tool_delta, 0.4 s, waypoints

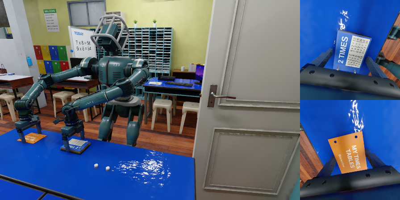R -715 527 786, 0 100 0, -25 0 -97, 89. L -408 510 704, 0 100 0, 27 0 96, 103. Base. Camera 540, 0 33 94, 100 -1 0

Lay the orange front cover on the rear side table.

R500499501501500500496 L500500501500500499500
